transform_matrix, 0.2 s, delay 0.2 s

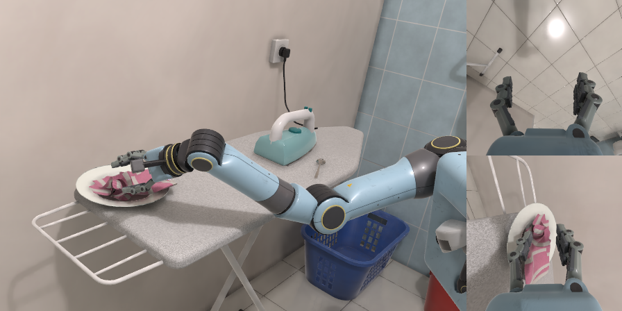R 826 -192 956, 73 -44 -53, 34 -44 83, 46. L 501 241 587, 0 0 -100, 0 100 0, 104. Camera 705 738 1426, -11 -91 -39, -99 7 12
right matrix: 0.596 0.339 0.728 0.826 0.784 -0.441 -0.436 -0.192 0.173 0.831 -0.529 0.956; gripper: 0.046
left matrix: -1.000 0.000 -0.003 0.501 0.000 1.000 0.000 0.241 0.003 0.000 -1.000 0.587; gripper: 0.104

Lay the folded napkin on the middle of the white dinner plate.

right matrix: 0.596 0.339 0.728 0.837 0.784 -0.442 -0.436 -0.200 0.174 0.830 -0.529 0.942
